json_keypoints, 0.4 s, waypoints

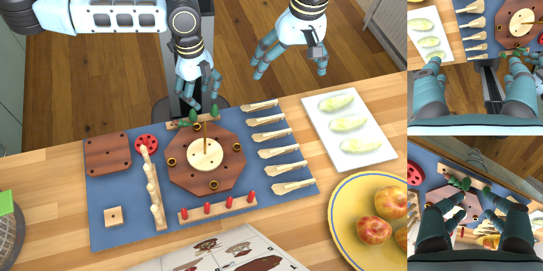R 405 24 114, 18 13 -98, -59 81 0, 36, tips 19 -26 131, 19 26 131, -19 26 131, -19 -26 131. L 451 201 259, 0 0 -100, 0 -100 0, 112, tips 19 66 131, 19 -66 131, -19 -66 131, -19 66 131. Base. Camera 886 -4 738, -51 4 -86, 8 100 0
{"right": {"points": [383.3, 8.4, 231.4, 421.0, 1.4, 114.3, 388.2, 46.4, 114.3], "thumb": [18.5, -26.1, 131.1], "index": [18.6, 25.8, 131.2], "middle": [-18.6, 25.9, 131.2], "ring": [-18.6, -25.9, 131.2]}, "left": {"points": [451.5, 201.0, 378.5, 451.3, 135.1, 258.6, 451.2, 266.8, 258.5], "thumb": [18.6, 66.1, 131.0], "index": [18.6, -66.1, 131.0], "middle": [-18.6, -66.1, 131.0], "ring": [-18.6, 66.2, 131.0]}, "base": [0.0, 0.0, 0.000]}

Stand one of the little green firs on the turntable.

{"right": {"points": [359.2, 39.5, 206.6, 393.9, 25.6, 89.2, 369.4, 75.9, 89.4], "thumb": [18.5, -26.0, 131.1], "index": [18.6, 26.0, 131.2], "middle": [-18.6, 25.6, 131.2], "ring": [-18.6, -25.8, 131.1]}, "left": {"points": [451.3, 200.8, 378.6, 451.3, 134.8, 258.7, 451.1, 266.5, 258.6]}}
